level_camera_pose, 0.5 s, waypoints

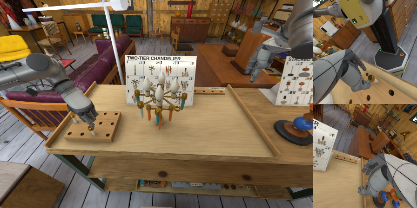R 361 221 409, 0 100 0, 46 0 89, 46, tips 13 19 134, 25 82 135, 7 82 135, -11 44 71. L -291 398 320, 0 100 0, -84 0 54, 21, tips 14 -25 134, 17 -77 136, 7 -47 80, -11 -43 71. Base. Camera 1333, 0 67 74, 100 0 0
R590555352500600500546500589046t500500500i500500500m500500500r500500500 L427600330500600500416500554021t500500500i500500500m500500500r500500500 B500500500

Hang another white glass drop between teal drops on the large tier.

R590555352499600500546500589046t500499500r500500499 L428608330500600500416500554002t502487500i500512500
